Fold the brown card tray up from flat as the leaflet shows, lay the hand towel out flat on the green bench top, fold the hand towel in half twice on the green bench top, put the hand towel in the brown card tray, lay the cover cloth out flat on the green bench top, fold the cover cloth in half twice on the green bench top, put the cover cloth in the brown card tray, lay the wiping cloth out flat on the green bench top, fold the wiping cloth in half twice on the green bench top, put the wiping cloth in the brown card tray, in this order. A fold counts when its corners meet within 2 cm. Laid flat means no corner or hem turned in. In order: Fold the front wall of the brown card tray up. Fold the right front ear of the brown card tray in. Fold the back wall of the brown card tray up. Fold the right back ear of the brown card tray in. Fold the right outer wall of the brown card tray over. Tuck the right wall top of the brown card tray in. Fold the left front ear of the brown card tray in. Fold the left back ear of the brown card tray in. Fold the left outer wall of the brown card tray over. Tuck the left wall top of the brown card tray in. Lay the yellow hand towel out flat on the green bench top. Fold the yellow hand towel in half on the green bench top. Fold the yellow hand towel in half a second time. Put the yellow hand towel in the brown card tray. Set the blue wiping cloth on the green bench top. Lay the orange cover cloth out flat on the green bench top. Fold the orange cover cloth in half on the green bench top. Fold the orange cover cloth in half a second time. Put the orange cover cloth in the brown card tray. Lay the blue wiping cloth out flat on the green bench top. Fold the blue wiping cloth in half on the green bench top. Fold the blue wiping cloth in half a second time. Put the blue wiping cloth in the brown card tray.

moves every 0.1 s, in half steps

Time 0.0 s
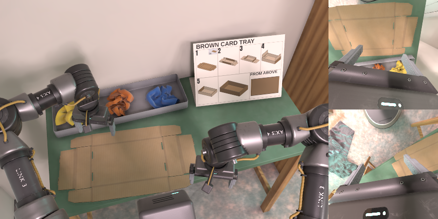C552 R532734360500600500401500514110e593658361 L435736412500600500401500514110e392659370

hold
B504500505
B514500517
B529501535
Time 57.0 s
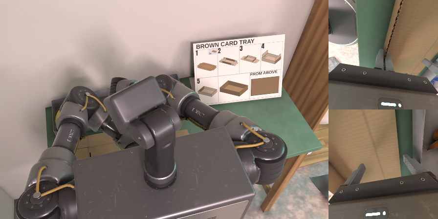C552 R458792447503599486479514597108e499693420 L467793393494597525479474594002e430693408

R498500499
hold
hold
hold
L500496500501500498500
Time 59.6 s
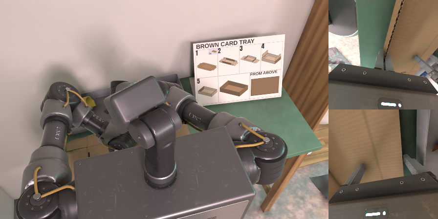C552 R459792446504598479479521595108e497694417 L464784393508596528475475594002e416688408

R504502498494502513500
R503502500490504518500
R501502498489504519500
R501504496491504513500
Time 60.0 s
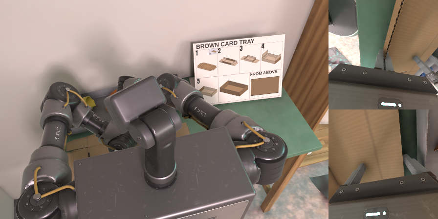C552 R459793446495597474479524595108e504693423 L464784393508596528475475594002e416688408

R502502491
R501500490499500502500
R501500490
L503504500503500497500
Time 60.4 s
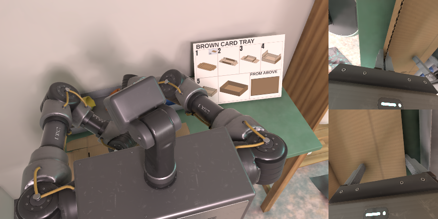C552 R459793444491595472479526594108e507693426 L465784393508596528475475594002e416688408

L504510501500500500500
R501500496 L506516502500500503500
R500500494 L506518502500500506500
R500498494 L506520502501500508500
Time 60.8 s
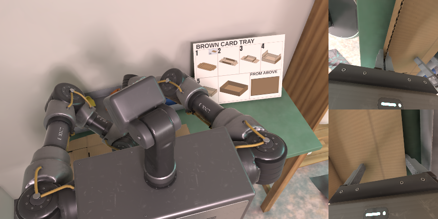C552 R459793444491596472479526594108e508692426 L465787393505596527476475594002e420690408

R500498494 L505520504499500510500
R501498493 L502518504501500511500
L502518504501502511500
R501500493 L502516504499502510500
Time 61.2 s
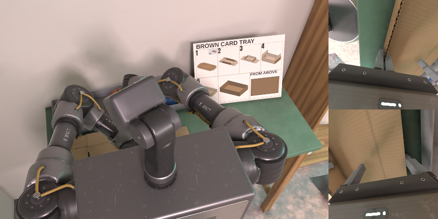C552 R459792443490596472479525594109e509692427 L466791393498597525478475594002e426692408

L502512504501502508500
L499506504
hold
L497502503
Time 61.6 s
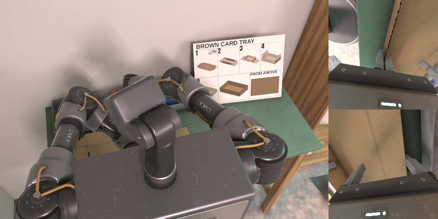C552 R460792443491596472479525595109e509692427 L467793393496597525478475594002e428693408

hold
hold
R500500497 L496498507497502503515
R498500499 L495494512496502502533
L491494516491502498500
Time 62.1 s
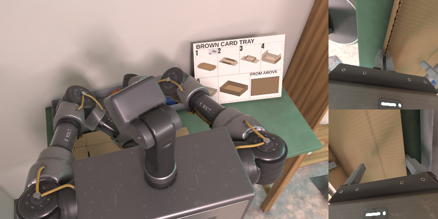C552 R459792443490596472479526594108e509692427 L466792394496597523479477595012e427692408

L486494519488502492540
L481498518485502487540
L479498518483502483540
L479500518483502480537e404492480
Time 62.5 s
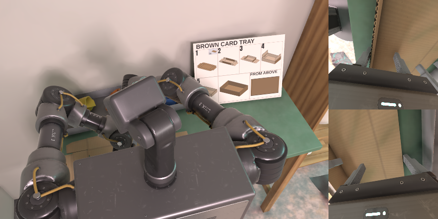C552 R459792443491595472479526594108e508692426 L463791398506599512478490597070e411691406

L477502520483502480540
L480506520485502481533
L481506518485502484500
L488504511488500489500
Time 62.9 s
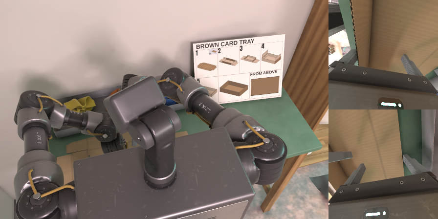C552 R459792443491595472479526594108e508692427 L459792402517598501479503598110e396690402

L493502505493500496500
L498506499
L501508498
R501500498 L501510498
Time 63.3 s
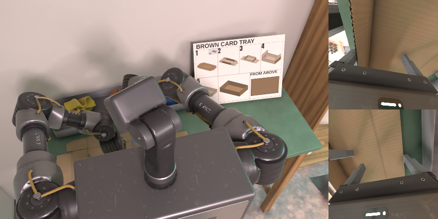C552 R459792443491595472479526594108e508692427 L458793402518598499479505598110e394691401

R500500497 L500508500
R500500497 L500510500
R501498496 L500510500
R501498496 L500510500
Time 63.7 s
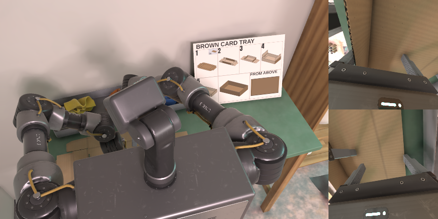C552 R460792442491595472479526594108e509692427 L458796402518598499479505598110e394692401

L502510501
R500500497 L502510501
R500500497 L503514500
hold
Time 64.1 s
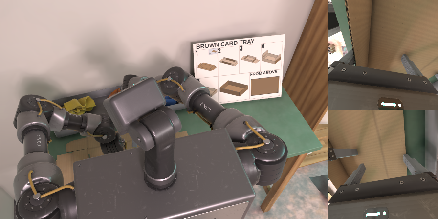C552 R460792441491595472479526594108e509692427 L458796402517598501479503598110e395693401

hold
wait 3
R500500503
hold
hold
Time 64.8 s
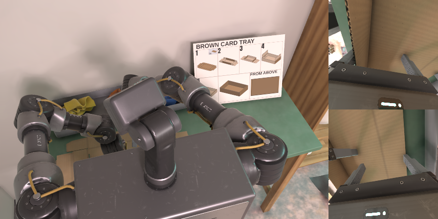C552 R460792442491595472479526594108e509691427 L458796402517599501478502598109e395693401

R499496507 L504504501
R498490509 L506500502498500499486
R494492510 L507496498506500505500
R491496511497500500500 L505494491514500515466
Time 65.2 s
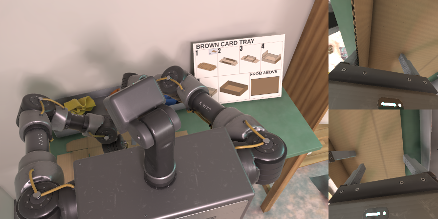C552 R459791444491595471479526594108e509691427 L459796402514599504478499598089e396693401

R489498509496500499500 L503494484518500519500e557492520
R488498511 L504496480520498520464
R488500511498500499500 L503498479517498520500
R489500509497500500500 L504500477514498517466
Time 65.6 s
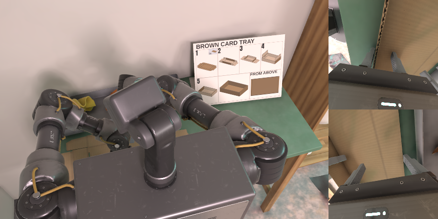C552 R456790446491595469479529594108e502694421 L460795398501599517478484596038e409693405

R492498506 L506502478509498514500
L507504477505500510478
L504504480
L503504481502500501492
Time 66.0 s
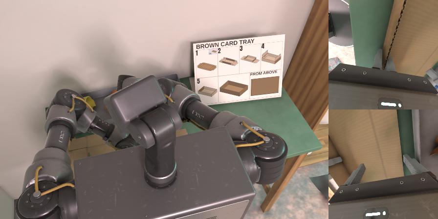C552 R456790446491594468479529593108e500695420 L461796394496598520479479596003e418695407

L501504487
L502504491
hold
hold
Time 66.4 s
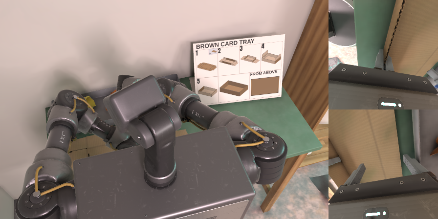C552 R456790446491594468479529593108e501695420 L461796393496598521478479595002e420696407

L500500497498502499500
L500496497498502496500
L500488500502500491500
L499482502503500487500
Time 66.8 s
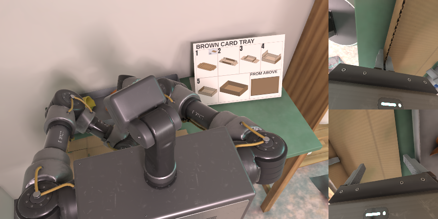C552 R456790446491594468479529593108e501695420 L461795392498598520478480595002e418695406

L498476499504500483500
L498474499504500480500
L498476499506500478500
L498478499506500478500e429494484
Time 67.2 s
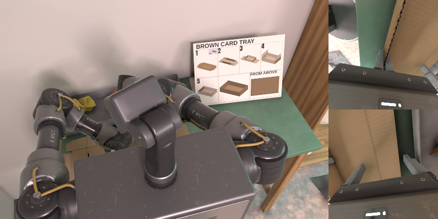C552 R456790446491594468479529593108e501695420 L460789392507597523476480595002e409692405

L500482497504500480500
L501486498504500483500
L503492500
hold
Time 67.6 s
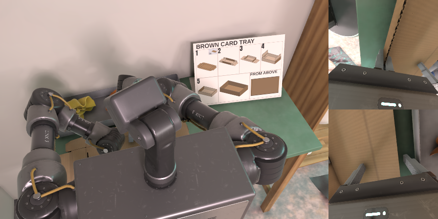C552 R456790446491594468479529593108e501695420 L459787392512596524475480595002e403690404

R500500500
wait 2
L504500498
hold
R500500497
hold
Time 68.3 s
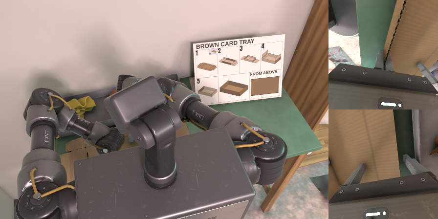C552 R456790446491594468479529593108e501695420 L459787392512596524475480595002e403690404

R498498499
hold
hold
hold
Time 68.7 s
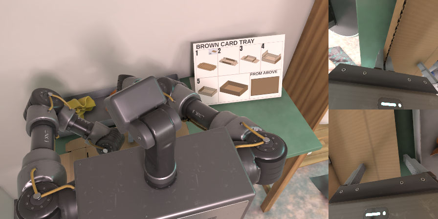C552 R456790446491594468479529593108e501695420 L459787392512596524475480595002e403690404

R501500493
R502500486
R503498484
R503498484
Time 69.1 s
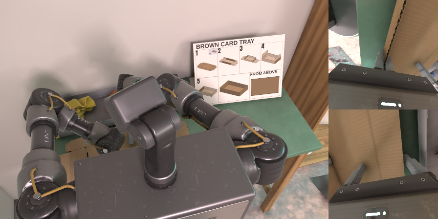C552 R456790443491594469479529593108e503693422 L459787392512596524475480595002e403690404

R503498484
R502498486 L504502498
L506506500501500496500
R501502493498500499500 L506510502501500498500
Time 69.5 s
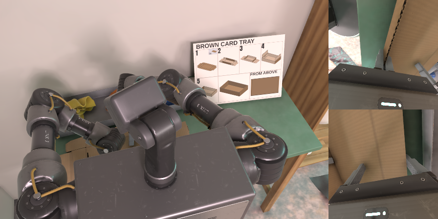C552 R456790442491595469479529594108e505691425 L460787392512597523476480595002e403691404

R500506494 L506516502500500503500
R500508494 L505520504499500507500
R501508493 L506524505499500510500
R501508493 L505524504501500511500
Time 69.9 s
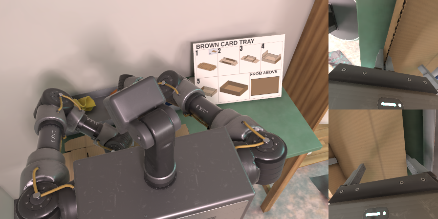C552 R457791442491595469480529594109e505692424 L461791392505598521477480595002e410693406

R501508493 L505524504499500513500
R499508492 L502522504499500513500
L502518504499500510500
R498504493 L500514503501502508500
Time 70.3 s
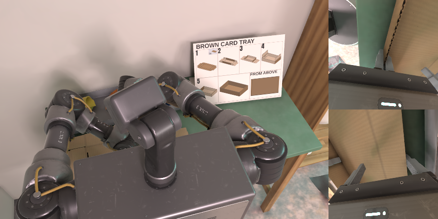C552 R457792441491595469480529594109e505693424 L461795392498598520478480595002e418695407

L500508503500502506500
hold
R500502494
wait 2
L498504506502502504514
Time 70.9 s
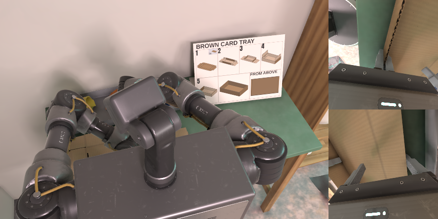C552 R457792441491595469480529594109e505693424 L461796392497598520478480595002e419696407

L496504507502502504509
L496502510
L498500509500500503506
L498498511
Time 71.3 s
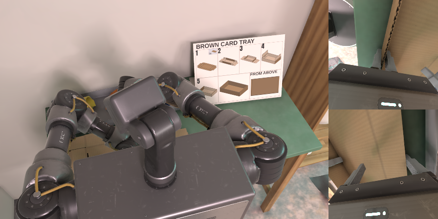C552 R457792441491595469479529593108e505694424 L461796393496598520478480595018e419696407

L498498511502500501513
L499498510
L499498510500500500507
L498496511
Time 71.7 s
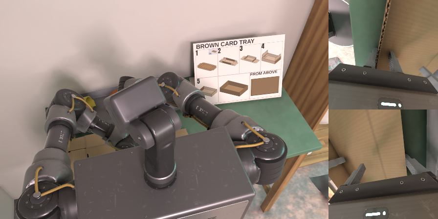C552 R457792441491595469479529593108e505694424 L461796395496598520479480596033e418695407

L496496510500500500507
L498496511
L499498510502500501506
L498498511
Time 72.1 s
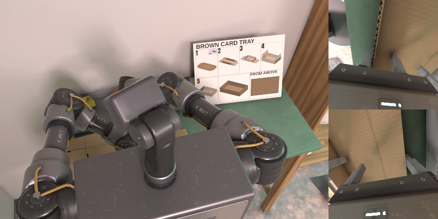C552 R457792441491595469479529593108e504694423 L460795396495598520479480596047e417694407

L499498510503500500507
L498498511
L498498509500500500506
L496498510
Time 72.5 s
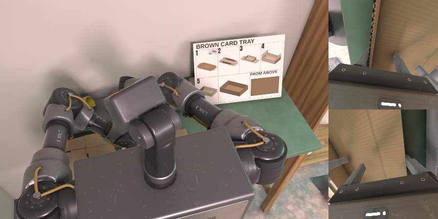C552 R457792441491595469479529593108e504694423 L460795398495598520479480596060e417693407

L498498509500500500507
L499498510
L499498510503500500507
L498496511
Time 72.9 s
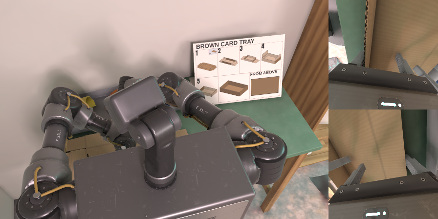C552 R457792441491595469479529593108e504694423 L460795400495598520479480596075e416693407

L498496509500500500505
L499496510500500500500
L499498510500500500504
L499498510
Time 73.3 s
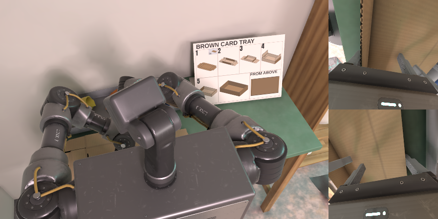C552 R457792441491595469479529593109e504694423 L459794401496598519479480596085e415692407

L498500509
L498502506497500495500e481494497
L498504506491500489500
R500500494 L498506506485502487500
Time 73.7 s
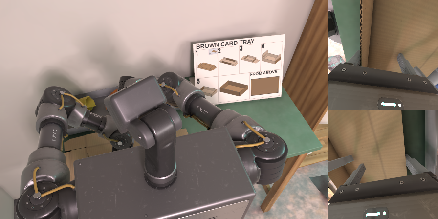C552 R457792441491595469480529594109e504693423 L459795402500599514478486597085e411691406

L498508506483502486500
L499508504485500487500
R501500493 L500508503488500489500
R501500490 L500510503489500491500
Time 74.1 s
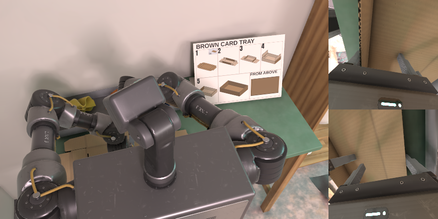C552 R457792441491595469480529594109e505693424 L459796402508600504479498598085e403692404

R501498490 L500512503491500492500
L500516503491500495500
R499498492 L500518503491500495500
R499500492 L500522503
